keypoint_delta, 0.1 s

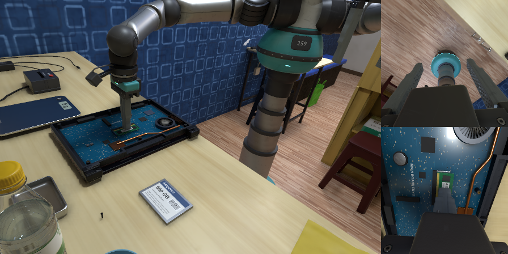R -147 358 571, 0 100 0, 67 0 -74, 0. L 352 95 472, 0 100 0, -100 0 5, 80. Camera 398, 5 52 85, 100 -10 0

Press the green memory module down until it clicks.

R500492501 L501500500
